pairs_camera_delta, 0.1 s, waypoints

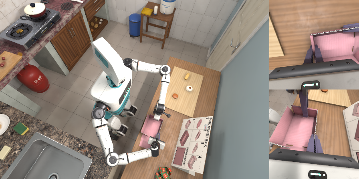R 209 397 1309, 26 -18 95, 92 33 -19, 2. L 204 269 1385, 1 49 87, -39 80 -45, 9. Base. Camera 1356, 0 -49 -87

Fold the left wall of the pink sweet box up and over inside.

R: position x=+0 y=+3 z=+5 rotation rx=-0.2 ry=-0.1 rz=+0.3 grip=+18 | L: position x=-2 y=+3 z=+5 rotation rx=+0.2 ry=-0.4 rz=+0.3 grip=+15 | base forward=+0 left=+0 turn_left=+0.0
